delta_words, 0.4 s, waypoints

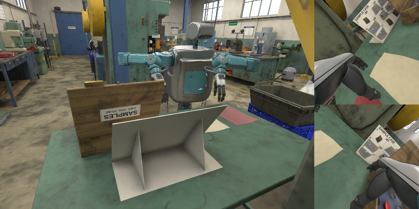R 30 343 938, 0 100 0, 29 0 -96, 96, tips 16 -12 123, 21 106 124, 4 106 125. L 378 346 976, 0 100 0, 0 0 100, 79, tips 15 0 125, 21 -94 126, 4 -94 125. Base. Camera 502, 1 38 92, 100 -2 0

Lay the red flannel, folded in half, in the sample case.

R left 1 tipaway 0t500500500i501500500m500500500 L left 1 tipaway 0t500500500i500500500m500500500 B468571540
